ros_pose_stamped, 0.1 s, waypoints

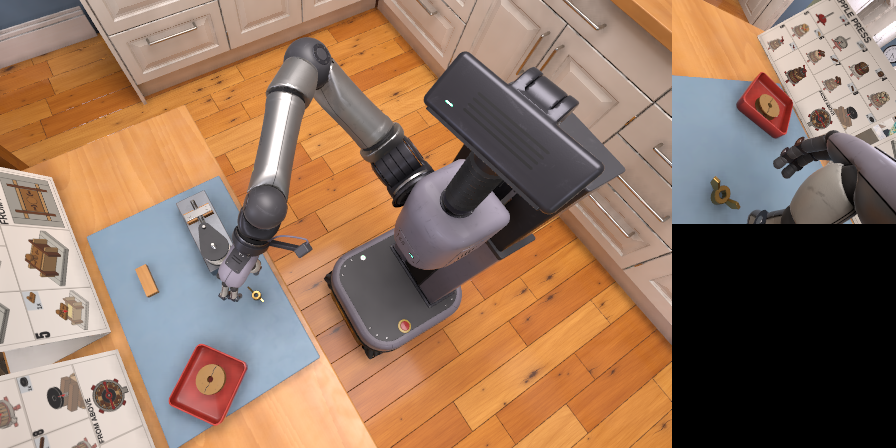R 475 -76 906, 1 -2 -100, 93 38 0, 43, tips 13 11 104, 20 66 105, 6 67 105, -8 34 55. Base. Camera 442 142 1640, -23 -31 -92, -87 49 6
pose: {position: {x: 0.4750, y: -0.0764, z: 0.9062}, orientation: {x: 0.557, y: 0.830, z: -0.004, w: 0.007}}
gripper: {position: 0.0427}
thumb: {thumb_x: 0.0130, thumb_y: 0.0110, thumb_z: 0.1045}
index: {index_x: 0.0202, index_y: 0.0660, index_z: 0.1052}
middle: {middle_x: 0.0056, middle_y: 0.0666, middle_z: 0.1052}
ring: {ring_x: -0.0082, ring_y: 0.0337, ring_z: 0.0554}
base: {forward: 0.0000, left: 0.0000, turn_left: 0.000}

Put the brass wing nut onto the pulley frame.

pose: {position: {x: 0.4710, y: -0.0673, z: 0.8782}, orientation: {x: 0.573, y: 0.819, z: 0.001, w: 0.002}}
gripper: {position: 0.0406}
thumb: {thumb_x: 0.0119, thumb_y: 0.0117, thumb_z: 0.1045}
index: {index_x: 0.0203, index_y: 0.0653, index_z: 0.1055}
middle: {middle_x: 0.0057, middle_y: 0.0658, middle_z: 0.1056}
ring: {ring_x: -0.0082, ring_y: 0.0337, ring_z: 0.0545}
base: {forward: 0.0005, left: -0.0005, turn_left: 0.000}
